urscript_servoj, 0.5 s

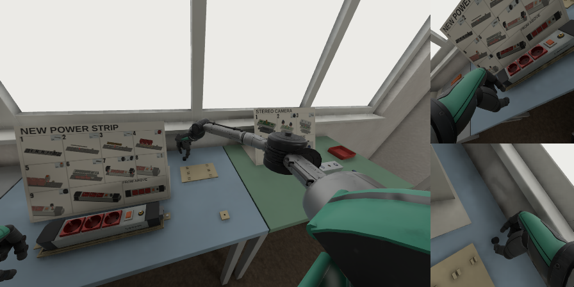R joints 83 42 -82 60 79 -44 5, 697 -285 43, 0 1 -100, 97 23 0, 19, tips 15 23 124, 15 71 125, 6 43 74, -10 40 66, -21 39 59. L joints 66 75 -67 132 53 -61 45, 451 199 103, 0 0 -100, -96 29 0, 6, tips 15 -31 125, 16 -62 126, 6 -43 74, -10 -40 66, -21 -39 60. Torso joints 220. Base. Camera 144 -52 509, 66 -51 -55, -57 -82 9
servoj([1.4403, 0.7336, -1.4365, 1.0393, 1.3712, -0.7705, 0.0923]) # right
rq_move(204) # right
set_thumb([0.015, 0.023, 0.124]) # right
set_index([0.015, 0.071, 0.125]) # right
set_middle([0.006, 0.043, 0.074]) # right
set_ring([-0.010, 0.040, 0.066]) # right
set_little([-0.021, 0.039, 0.059]) # right
servoj([1.1566, 1.3131, -1.1735, 2.3057, 0.9205, -1.0630, 0.7924]) # left
rq_move(238) # left
set_thumb([0.015, -0.031, 0.125]) # left
set_index([0.016, -0.062, 0.126]) # left
set_middle([0.006, -0.043, 0.074]) # left
set_ring([-0.010, -0.040, 0.066]) # left
set_little([-0.021, -0.039, 0.060]) # left
set_torso([0.220])
set_base([0.000, 0.000, 0.0000])

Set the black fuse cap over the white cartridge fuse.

servoj([1.3949, 0.7069, -1.4283, 0.9852, 1.3778, -0.7268, 0.0563]) # right
rq_move(205) # right
set_thumb([0.014, 0.023, 0.124]) # right
set_ring([-0.010, 0.040, 0.067]) # right
rq_move(239) # left
set_thumb([0.015, -0.032, 0.125]) # left
set_little([-0.022, -0.039, 0.059]) # left
